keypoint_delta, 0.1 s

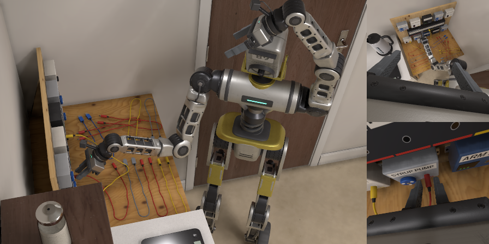R -345 1585 1245, -67 72 -17, -25 -1 97, 24. L 196 911 1232, -73 67 14, 29 12 95, 110. Base. Camera 1646, 3 71 70, 100 -5 0

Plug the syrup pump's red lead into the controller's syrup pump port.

R529481501495500509500500511 L500500500
